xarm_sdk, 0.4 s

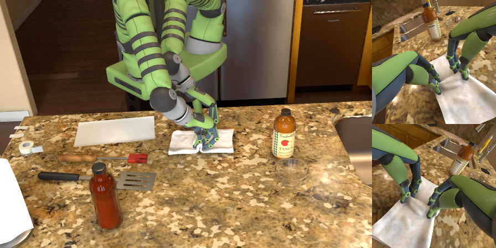R 591 -401 25, -16 14 -98, 65 76 0, 9, tips 15 23 147, 24 45 144, 6 49 144. L 538 -340 25, 12 -17 -98, -82 -58 0, 7, tips 15 -23 147, 24 -43 145, 6 -47 143. Camera 1411 -1212 878, -61 56 -56, 70 71 -6
right.set_servo_cartesian([591.0, -401.2, 24.6, -179.9, -12.3, 139.2])
right.set_gripper_position(63)
right.move_thumb(14.9, 22.9, 146.7)
right.move_index(24.2, 44.8, 144.1)
right.move_middle(5.9, 48.5, 143.7)
left.set_servo_cartesian([537.6, -340.1, 24.5, 179.9, -12.0, -54.7])
left.set_gripper_position(51)
left.move_thumb(14.9, -22.7, 146.6)
left.move_index(24.1, -42.8, 144.7)
left.move_middle(6.3, -46.7, 143.4)

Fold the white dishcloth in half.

right.set_servo_cartesian([571.5, -418.8, 96.7, -179.9, -12.2, 139.2])
right.set_gripper_position(0)
right.move_thumb(15.8, 38.6, 146.5)
right.move_index(20.8, 34.5, 139.4)
right.move_middle(5.6, 44.2, 141.5)
left.set_servo_cartesian([517.1, -356.8, 95.8, 180.0, -11.8, -54.7])
left.set_gripper_position(2)
left.move_thumb(15.9, -37.8, 146.5)
left.move_index(20.1, -32.0, 139.5)
left.move_middle(5.9, -41.3, 140.7)
